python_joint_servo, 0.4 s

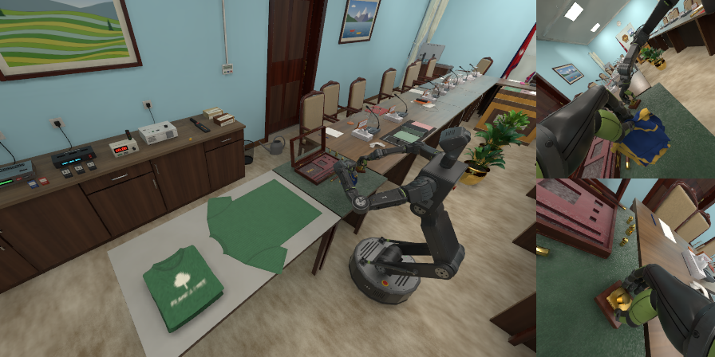R joints 73 45 -91 95 -141 68 -98, 566 -243 41, 0 -1 -100, 94 -33 0, 43, tips 15 18 124, 21 76 125, 4 76 125, -13 77 122, -27 78 110. L joints 55 48 -46 91 122 -70 -61, 473 129 208, 0 -47 -88, -1 88 -47, 0, tips 17 -34 123, 21 -48 125, 6 -44 124, -12 -47 122, -28 -49 110. Torso joints 380. Base. Camera -81 1468 1147, 58 -53 -62, -66 -75 4
right.servo_j([1.268, 0.792, -1.597, 1.653, -2.466, 1.193, -1.713])
right.gripper.move(0.043)
right.move_thumb(0.015, 0.018, 0.124)
right.move_index(0.021, 0.076, 0.125)
right.move_middle(0.004, 0.076, 0.125)
right.move_ring(-0.013, 0.077, 0.122)
right.move_little(-0.027, 0.078, 0.110)
left.servo_j([0.962, 0.835, -0.806, 1.590, 2.133, -1.216, -1.059])
left.gripper.move(0.000)
left.move_thumb(0.017, -0.034, 0.123)
left.move_index(0.021, -0.048, 0.125)
left.move_middle(0.006, -0.044, 0.124)
left.move_ring(-0.012, -0.047, 0.122)
left.move_little(-0.028, -0.049, 0.110)
torso.move(0.380)
base.move(0.000, 0.000, 0.000)

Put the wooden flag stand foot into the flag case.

right.servo_j([1.266, 0.790, -1.597, 1.650, -2.469, 1.191, -1.711])
right.gripper.move(0.034)
right.move_thumb(0.015, 0.022, 0.124)
right.move_index(0.021, 0.071, 0.125)
right.move_middle(0.004, 0.072, 0.125)
right.move_ring(-0.013, 0.071, 0.122)
right.move_little(-0.027, 0.075, 0.110)
left.move_thumb(0.019, -0.065, 0.109)
left.move_index(0.018, -0.029, 0.115)
left.move_middle(0.005, -0.038, 0.121)
left.move_ring(-0.012, -0.048, 0.122)
